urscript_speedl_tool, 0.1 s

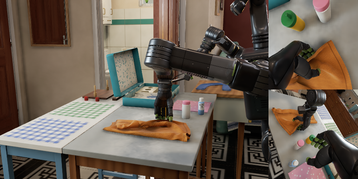R 298 260 1446, 0 100 -1, -95 -1 -33, 42, tips 15 18 125, 21 75 125, 4 75 125, -13 76 122, -28 78 109. L 149 430 1280, 8 86 -51, 13 -52 -84, 47, tips 15 -16 125, 21 -77 126, 4 -78 125, -13 -78 122, -28 -80 110. Base. Camera 460, 0 22 98, 100 2 0

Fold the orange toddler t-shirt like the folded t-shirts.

speedl(in_tool([0.000, 0.000, 0.000, 0.00, 0.00, 0.00]), a=5) # right
rq_move(144) # right
set_thumb([0.000, 0.000, 0.000]) # right
set_index([0.000, 0.000, 0.000]) # right
set_middle([0.000, 0.000, 0.000]) # right
set_ring([0.000, 0.000, 0.000]) # right
set_little([0.000, 0.000, 0.000]) # right
speedl(in_tool([0.028, -0.013, -0.011, -0.02, 0.01, 0.08]), a=5) # left
rq_move(130) # left
set_thumb([0.000, 0.000, 0.000]) # left
set_index([0.000, 0.000, 0.000]) # left
set_middle([0.000, 0.000, 0.000]) # left
set_ring([0.000, 0.000, 0.000]) # left
set_little([0.000, 0.000, 0.000]) # left
set_base([0.000, 0.000, 0.00])
